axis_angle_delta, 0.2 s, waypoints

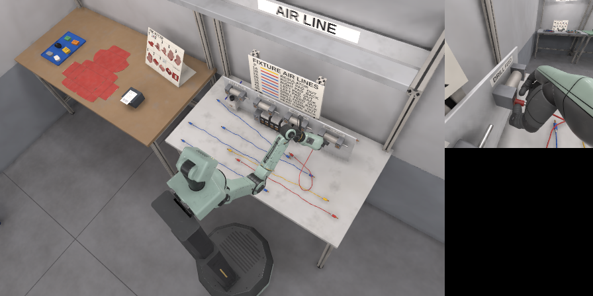R 784 -56 190, 56 10 -82, 18 -98 0, 13, tips 23 34 129, 23 79 131, 8 53 90, -14 49 80. Base. Camera -129 -599 1925, 24 46 -86, 73 -67 -15

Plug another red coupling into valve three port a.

position: -0.7 -0.1 1.3; rotation: 0.00 0.22 0.98 0.2; gripper: 1.3; thumb: 0.0 0.0 0.0; index: 0.0 0.0 0.0; middle: 0.0 0.0 0.0; ring: 0.0 0.0 0.0
base: 0.0 0.0 0.0
